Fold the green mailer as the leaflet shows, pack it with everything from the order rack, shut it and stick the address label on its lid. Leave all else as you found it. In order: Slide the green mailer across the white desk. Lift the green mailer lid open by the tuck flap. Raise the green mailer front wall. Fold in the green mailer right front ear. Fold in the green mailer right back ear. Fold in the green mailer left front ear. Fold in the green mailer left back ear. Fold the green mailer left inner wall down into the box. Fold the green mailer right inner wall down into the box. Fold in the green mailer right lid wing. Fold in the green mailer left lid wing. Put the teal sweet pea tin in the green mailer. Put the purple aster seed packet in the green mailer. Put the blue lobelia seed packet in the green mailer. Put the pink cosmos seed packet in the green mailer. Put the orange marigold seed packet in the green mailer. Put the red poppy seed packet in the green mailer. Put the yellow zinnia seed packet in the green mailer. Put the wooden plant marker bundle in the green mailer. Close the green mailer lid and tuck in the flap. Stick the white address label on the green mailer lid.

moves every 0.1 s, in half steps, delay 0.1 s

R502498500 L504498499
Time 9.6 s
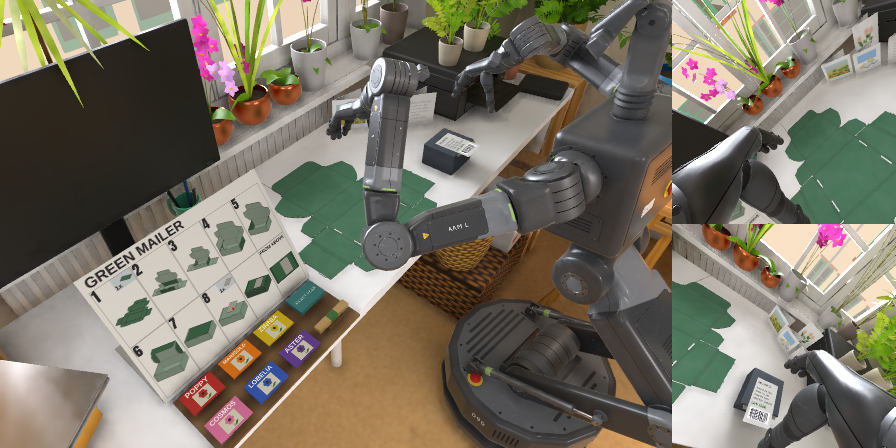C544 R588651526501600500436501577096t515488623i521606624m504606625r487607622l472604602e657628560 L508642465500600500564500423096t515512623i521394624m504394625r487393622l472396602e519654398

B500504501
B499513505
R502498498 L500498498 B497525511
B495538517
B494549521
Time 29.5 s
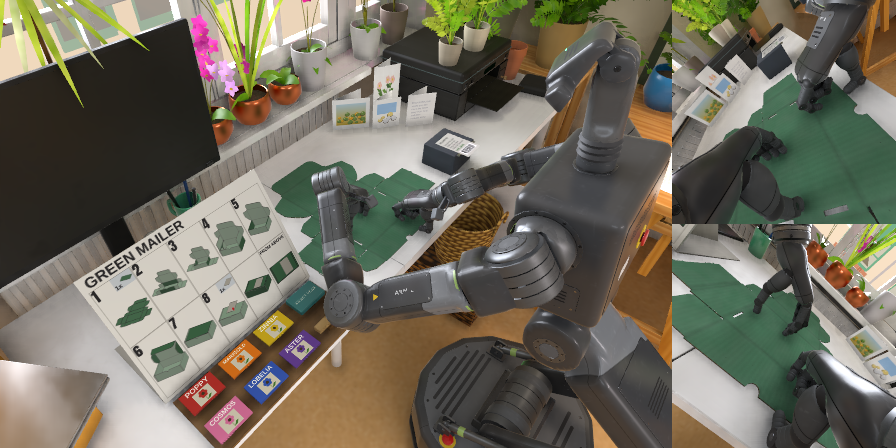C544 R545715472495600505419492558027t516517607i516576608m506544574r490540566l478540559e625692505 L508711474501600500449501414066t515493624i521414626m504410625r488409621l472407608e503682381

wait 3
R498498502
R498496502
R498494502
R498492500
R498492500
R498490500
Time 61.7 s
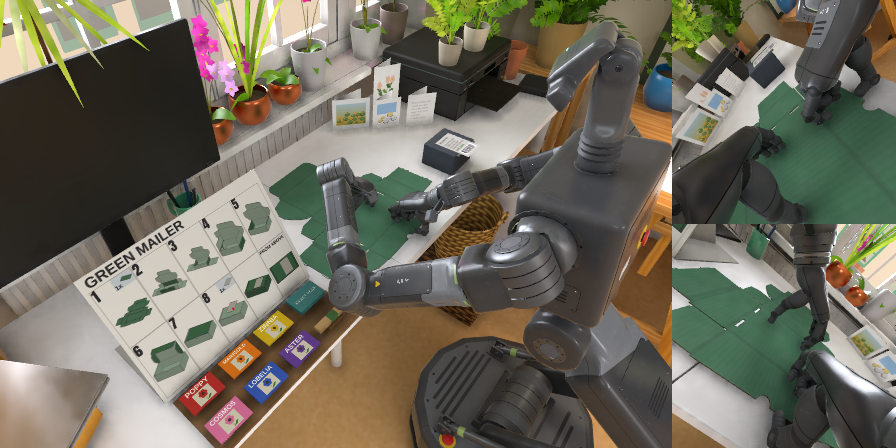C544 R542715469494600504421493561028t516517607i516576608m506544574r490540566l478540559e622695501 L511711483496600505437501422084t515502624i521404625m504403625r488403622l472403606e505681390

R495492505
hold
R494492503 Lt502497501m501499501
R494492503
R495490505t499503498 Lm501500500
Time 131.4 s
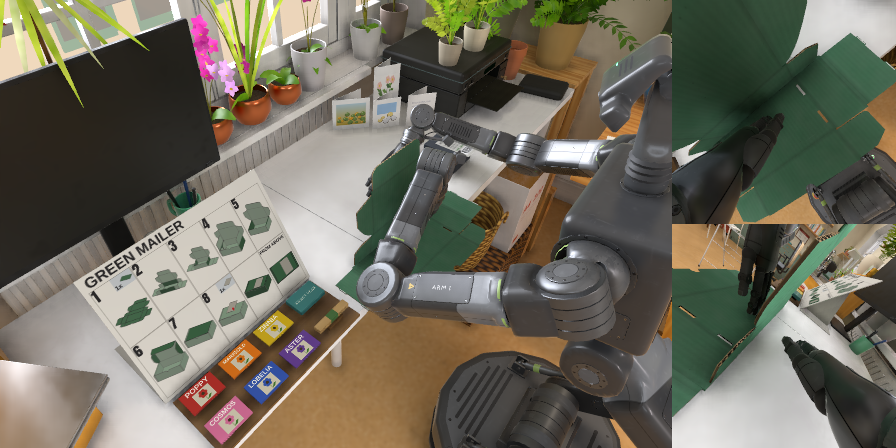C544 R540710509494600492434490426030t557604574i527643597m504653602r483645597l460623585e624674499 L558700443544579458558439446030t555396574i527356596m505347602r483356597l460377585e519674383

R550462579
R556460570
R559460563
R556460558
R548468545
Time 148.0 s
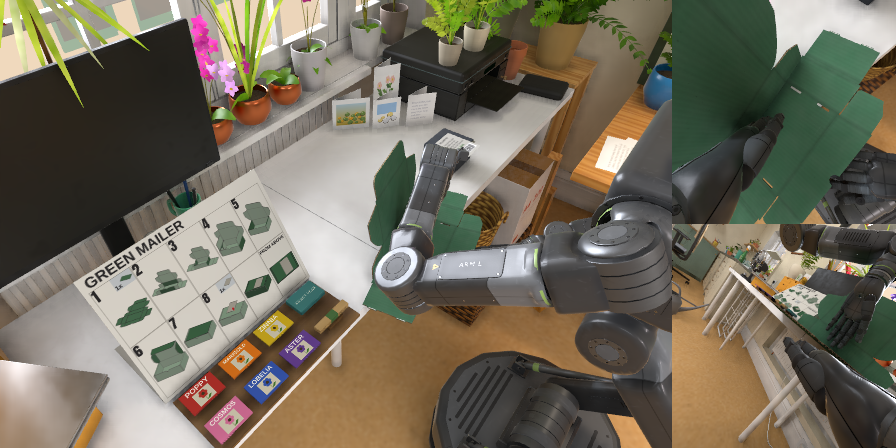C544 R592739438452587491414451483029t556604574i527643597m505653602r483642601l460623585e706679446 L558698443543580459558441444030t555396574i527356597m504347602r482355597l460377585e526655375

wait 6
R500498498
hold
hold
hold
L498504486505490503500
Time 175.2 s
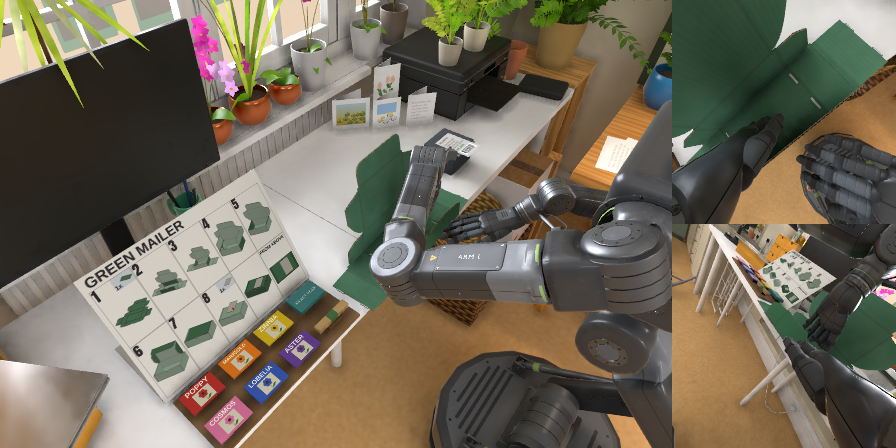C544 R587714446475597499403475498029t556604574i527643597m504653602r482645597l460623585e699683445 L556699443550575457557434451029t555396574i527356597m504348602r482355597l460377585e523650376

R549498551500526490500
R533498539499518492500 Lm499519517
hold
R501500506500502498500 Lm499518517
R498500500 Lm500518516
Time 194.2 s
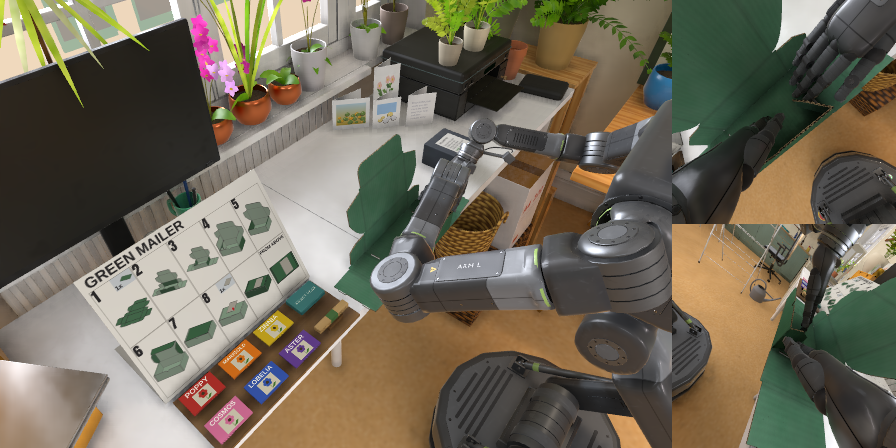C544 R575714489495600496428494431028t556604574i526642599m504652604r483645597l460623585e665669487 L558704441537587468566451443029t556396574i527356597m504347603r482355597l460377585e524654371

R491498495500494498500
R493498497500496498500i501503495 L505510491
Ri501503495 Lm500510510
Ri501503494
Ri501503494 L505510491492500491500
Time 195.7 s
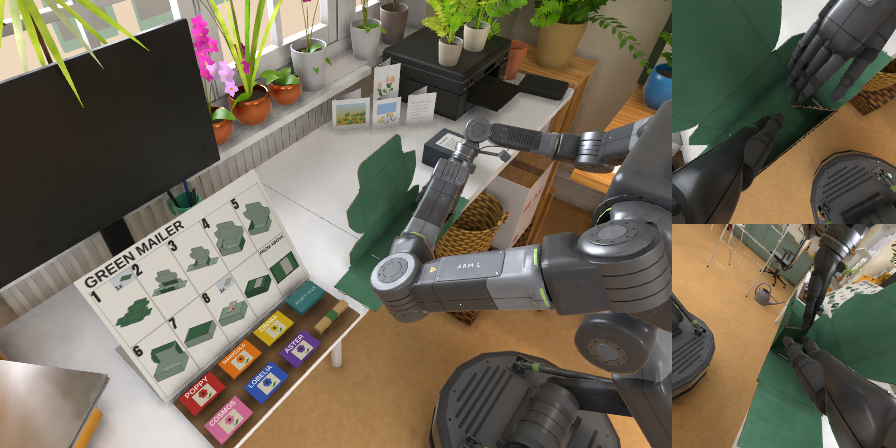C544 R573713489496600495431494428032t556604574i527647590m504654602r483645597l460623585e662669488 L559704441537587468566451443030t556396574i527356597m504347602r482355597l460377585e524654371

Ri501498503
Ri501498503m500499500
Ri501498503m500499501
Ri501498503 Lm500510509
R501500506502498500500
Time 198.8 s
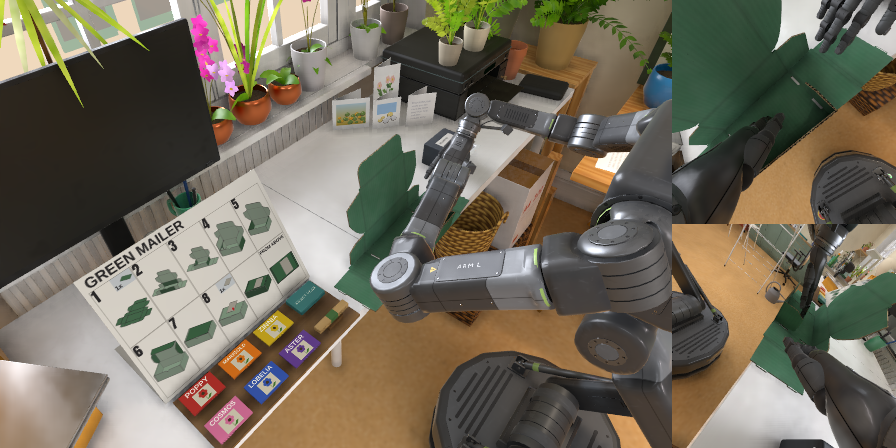C544 R582710513499600499437499423029t556604574i527641600m504654602r483645597l460623585e659660495 L559704441537587468566451443030t556396574i527356597m504347602r482355597l460377585e524654371

R498492511504502497500
R497492509504502497500
R497492509504502497500
R495492509
R496492511504500497500
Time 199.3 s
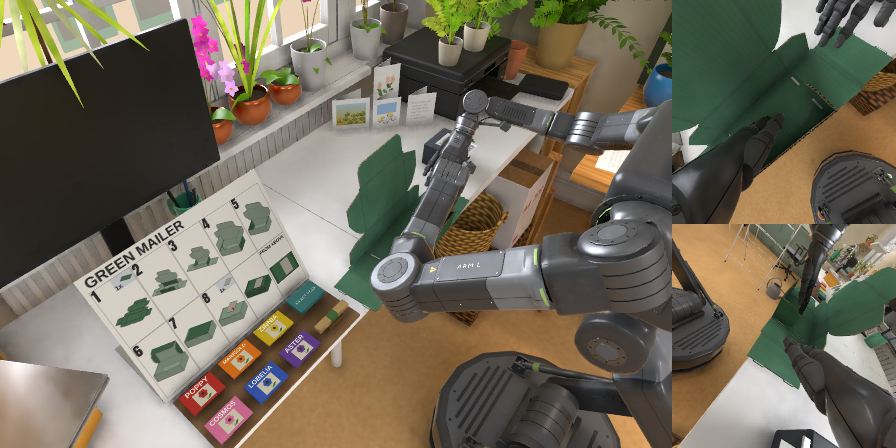C544 R581709516501600502436502423029t556604574i527641600m504654602r483645597l460623585e657659496 L559704441537587468566451443030t556396574i527356597m504347602r482355597l460377585e524654371

R495492509
R497492509504500497500
R495494509 Lm501510511
R493494509504502497500
R493494509
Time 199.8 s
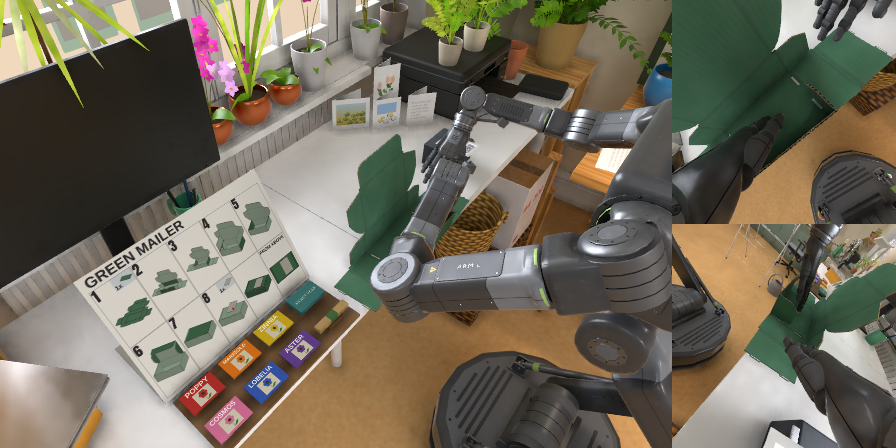C544 R580707519503600504436505423029t556604574i527641600m504654602r483645597l460623585e655657497 L559704441537587468566451443030t556396574i527356597m504347602r482355597l460377585e524654371

R493494509502500498500 Lm501509510
R493494509502500498500 Lm500510510
R491494508 Lm500509510
R493494509504502497500
R493494507
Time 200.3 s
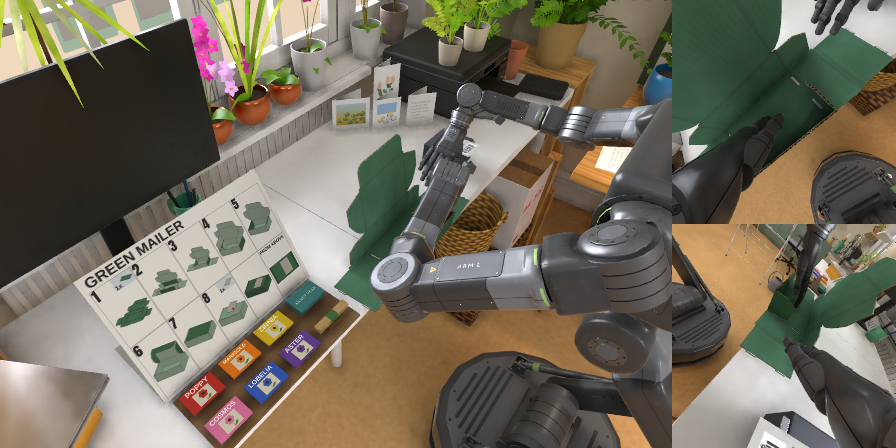C544 R579707522505600505435507424029t556604574i527641600m504654602r483645597l460623585e652656497 L559704441537587468566451443029t556396574i527356597m504347603r482355597l460377585e524654371

R491496508
R488500504 Lm501510510
R488500504 Lm501509509
R488498504
R488498504 Lm500508507
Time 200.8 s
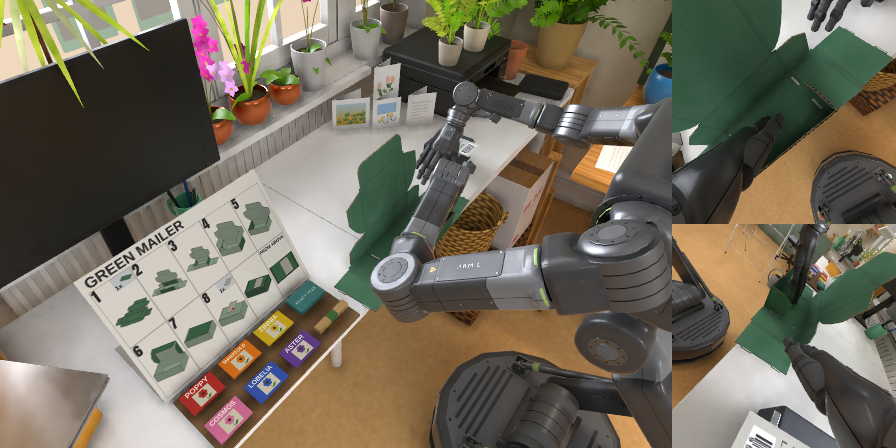C544 R577707523505600506435508424029t556604574i527641600m504654602r483645597l460623585e648655497 L559704441537587468566451443029t556396574i527356597m504347603r482355597l460377585e524654371

R488498504 Lm500509508
R488498504 Lm500508508
R488498504 Lm500509509
R488498504
R488500502
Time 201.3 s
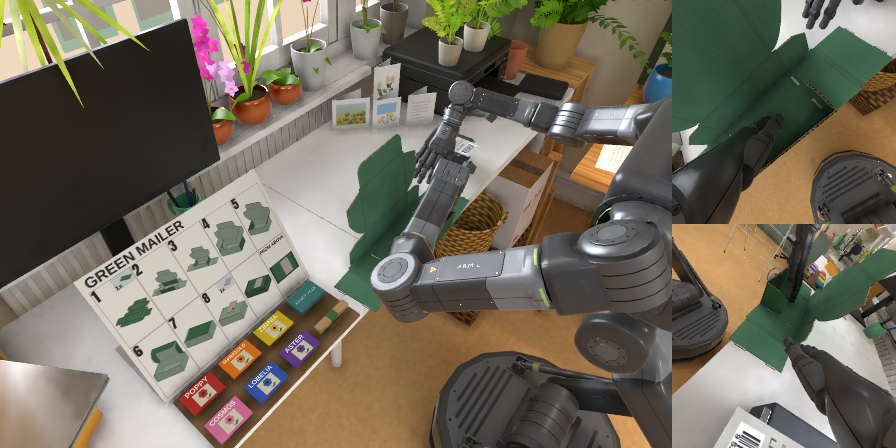C544 R574707525505600506435508424029t556604574i527641600m504654602r483645597l460623585e644653497 L559704441537587468566451443030t556396574i527356597m504347602r482355597l460377585e524655371

R488498502
R488498502
R488498502
R486500502
R488500502
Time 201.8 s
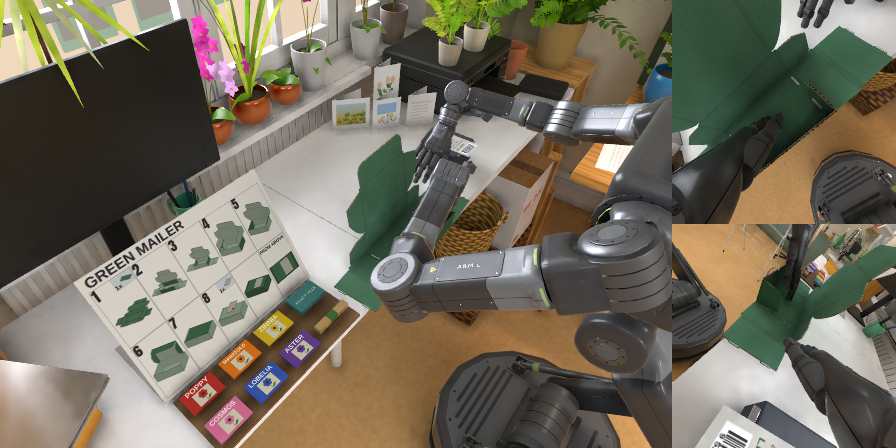C544 R571707526505600506435508424029t556604574i527641600m504654602r483645597l460623585e641652497 L559704441537587468566451443030t556396574i527356597m504347602r482355597l460377585e524655371

R488498502
R489500498
R489502494
R490502489
R488500490
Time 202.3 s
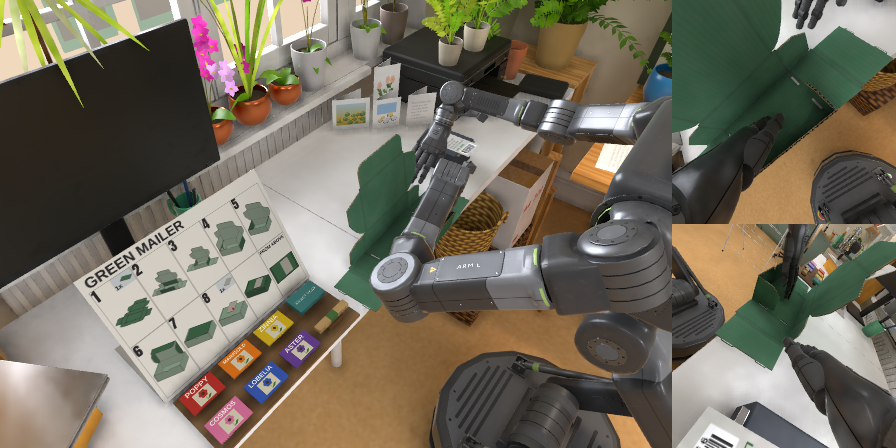C544 R569707526505600506435508424029t556604574i527641600m504654602r483645597l460623585e638651496 L559704441537587468566451443030t556396574i527356597m504347602r482355597l460377585e524654371

R490500489
R490502489
R490502489
R488502488
R490502489
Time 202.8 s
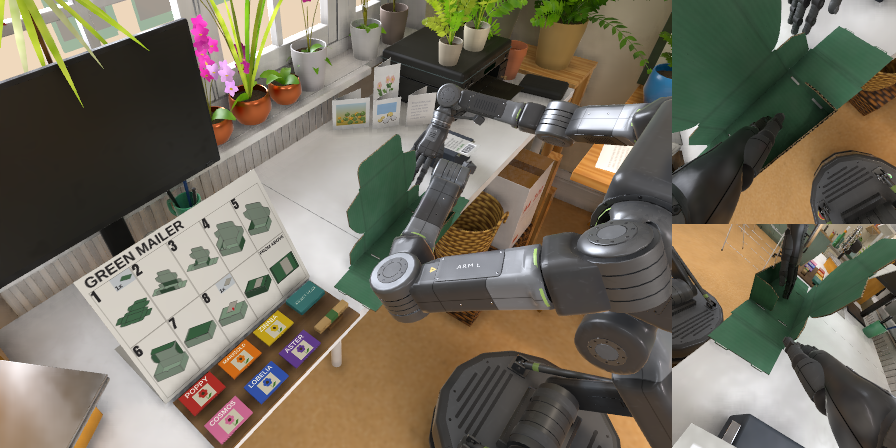C544 R566708524505600506435508424029t556604574i527641600m504654602r483645597l460623585e636652495 L559704441537587468566451443030t556396574i527356597m504347602r482355597l460377585e524654371

R490502489
R492502489
R490502489
R490502489
R490502489
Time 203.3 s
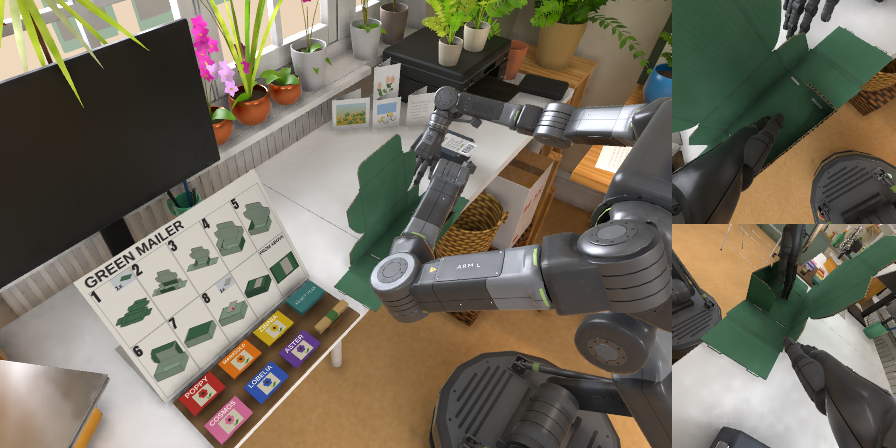C544 R564709522505600506435508424029t556604574i527641600m504654602r483645597l460623585e634653494 L559704441537587468566451443030t556396574i527356597m504347602r482355597l460377585e524654371

R496500490
R504500489
R511500490
R510498488
R508498489i500502497
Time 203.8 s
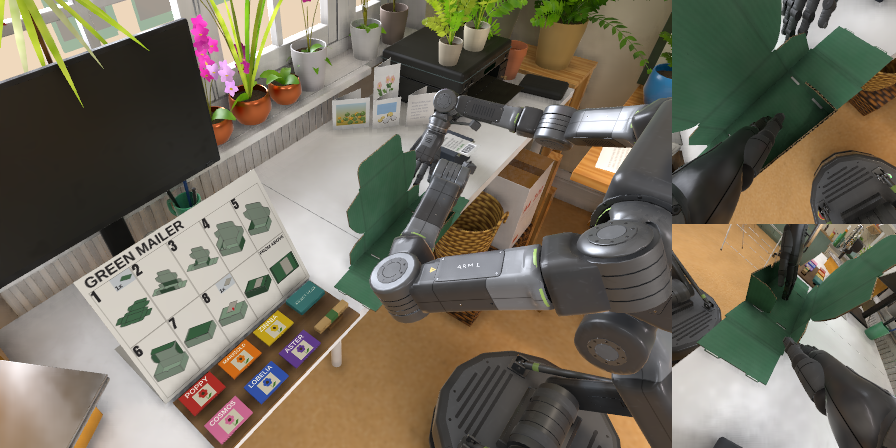C544 R563710520505600506435508424029t556604574i527641600m504654602r483645597l460623585e636654494 L559704441537587468566451443030t556396574i527356597m504347602r482355597l460377585e524655371

R510500488498500502500 Lm501509509
R511500490
R513500492496500503500i501503496
R511500490i501503495
R511502490i502503495
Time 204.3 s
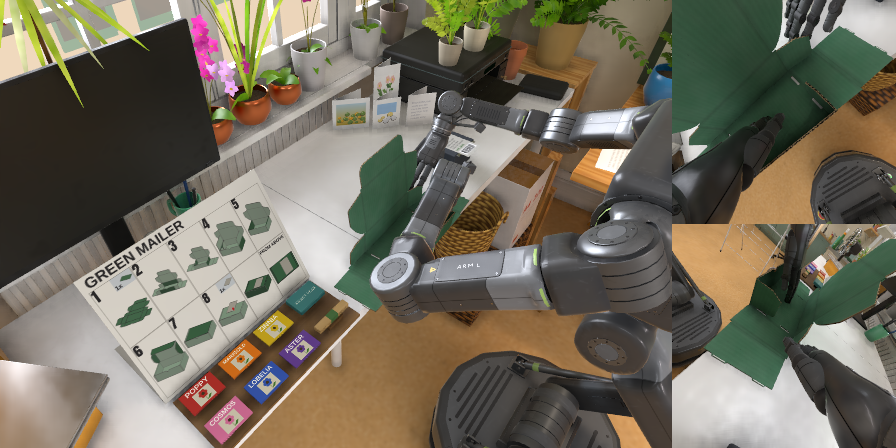C544 R566710518504600505435507424028t556604574i526641600m504654602r483645597l460623585e640656494 L559704441537587468566451443030t556396574i527356597m505347602r482355597l460377585e524655371

R508502489498498502500i502503495
R508502489i502503494 Lm500509509
R508500487496498503500i502503494
R506498487i503503494
R506498485i503503493
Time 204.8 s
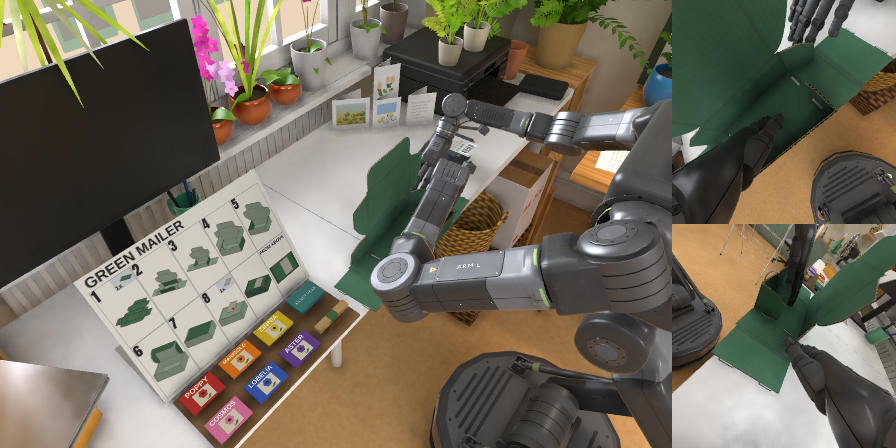C544 R568711515502600503435504424029t556604574i526642599m504654602r483645597l460623585e644659494 L559704441537587468566451443030t556396574i527356597m504347602r482355597l460377585e524654371

R506500485498500502500i503504492
R508500485i502504492
R506500487496500503500i502502495
R506500487i502502496
R506500487
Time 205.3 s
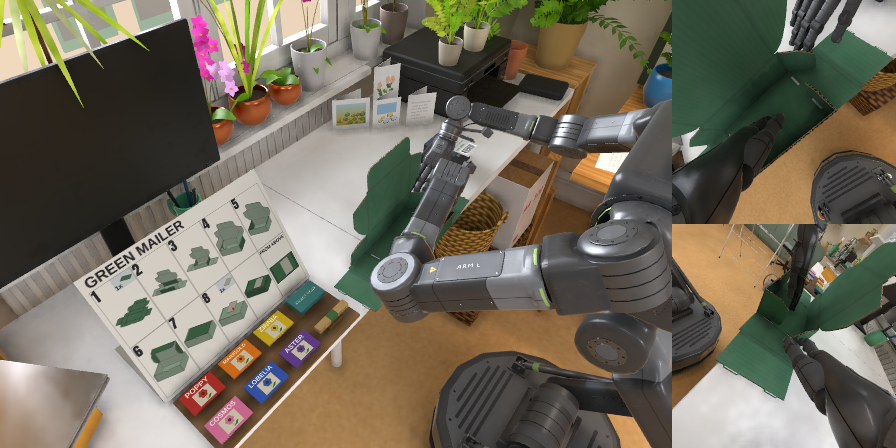C544 R569712512501600501435502424030t556604574i527645592m504654602r483645597l460623585e647660493 L559704441537587468566451443030t556396574i527356597m504347602r482355597l460377585e524654371

R506500485498498502500i502502499 Lm500508509
R506500485i503501500
R506502485498498502500
R506502485498500502500i503500501 Lm500507508
R506500485i503500501
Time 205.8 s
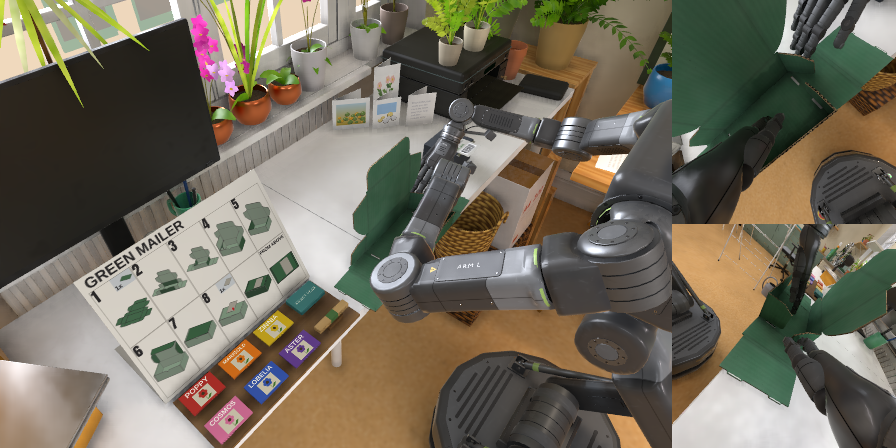C544 R570712510500600500435500424031t556604574i526646592m504654602r483645597l460623585e649662493 L559704441537587468566451443030t556396574i527356597m504347602r482355597l460377585e524655371

R506500487498500500500i503500501 Lm501508508
R506500487498498500500i503500501
R506500487i502500501
R506500487500498502500 Lm500507507
R506500487498500502500i501499501
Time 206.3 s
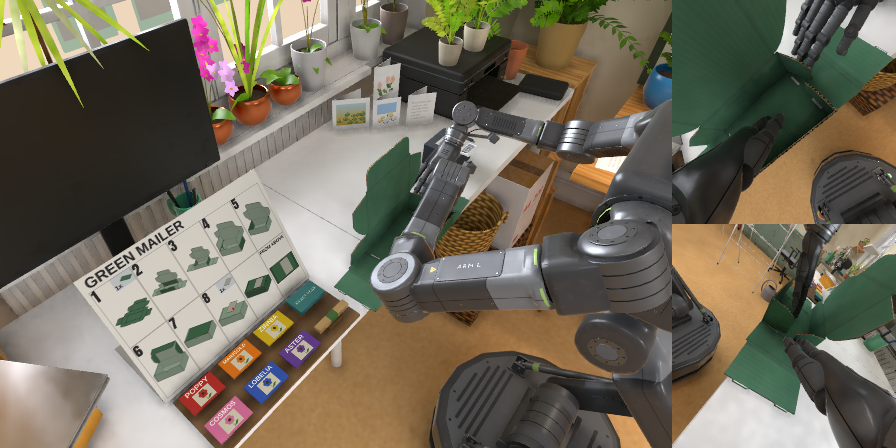C544 R572713507499600498435498424031t556604574i528645594m504654602r483645597l460623585e652663492 L559704441537587468566451443030t556396574i527356597m504347602r482355597l460377585e524655371

R506500487i500498502
R506500489i500498502m501500500e514498502 Lm500508508
R506500487i499499501
R508500487498498502500m503501499 Lm501508508
R508500485i499500500
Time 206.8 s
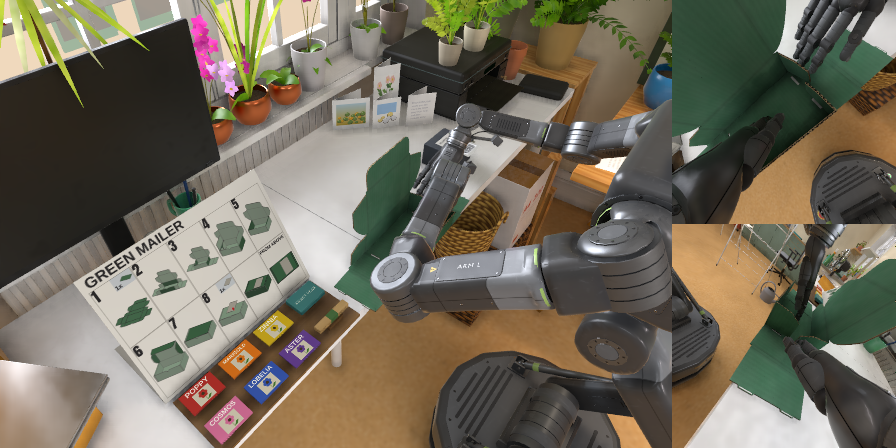C544 R573713505497600497435496424029t556604574i528643597m502653603r483645597l460623585e656664492 L559704441537587468566451443030t556396574i527356597m504347602r482355597l460377585e524654371

R506500487
R502498486m502501499
R500498486m502501498
R500498486
R500500486498500500500
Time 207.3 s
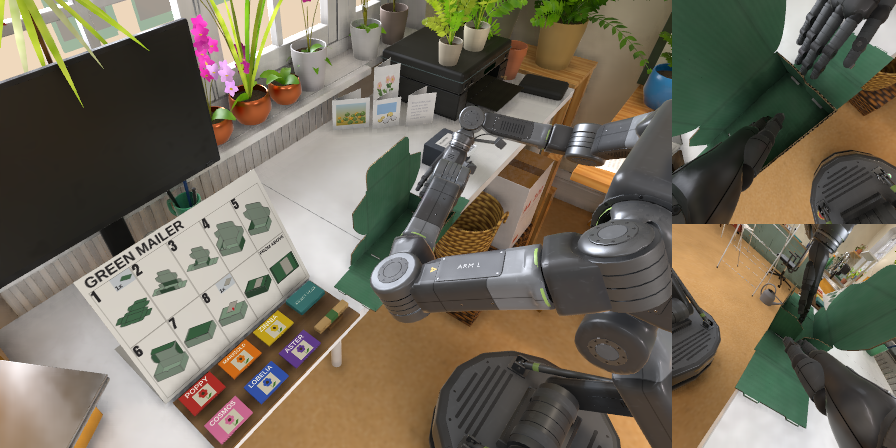C544 R574713501496600496435495424029t556604574i527643597m505653602r483645597l460623585e658665491 L559704441537587468566451443030t556396574i527356597m504346602r482355597l460377585e524654371

R500500486 Lm500509508
R498498486m501501499
R498496486m500502499
R497498484m500501499 Lm500508508
R497498484 Lm500507508
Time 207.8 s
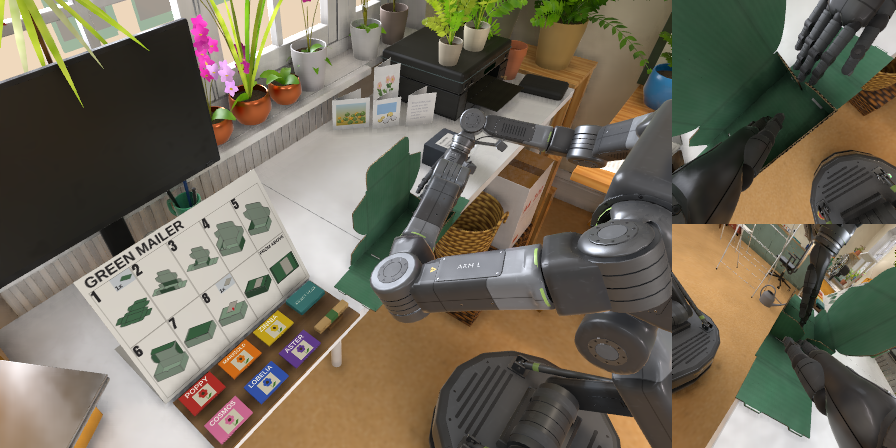C544 R574713499496600495435494424030t556604574i527643597m505654601r483645597l460623585e659666490 L559704441537587468566451443030t556396574i527356597m504347601r482355597l460377585e524654371

R495498485
R495498485m500501500
R495498485m499500500 Lm500510510
R496498487m499500500
R494498487m499500499
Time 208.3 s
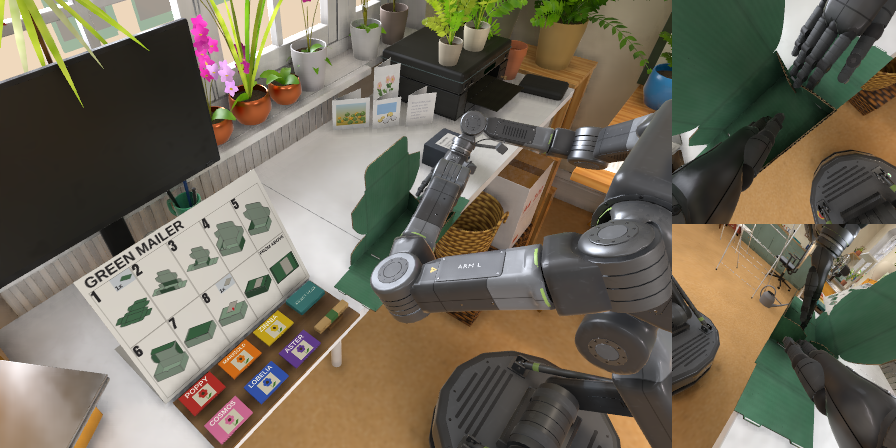C544 R574713496496600495435494424030t556604574i527643597m505654602r483645597l460623585e659667489 L559704441537587468566451443030t556396574i527356597m504346601r482355597l460377585e524654371

R493500485m500502497 Lm501510511
R493500485i499499501m500504495r500499500
R493500485i499499502
R493498485r499501498
R493498485m500502497r499501499
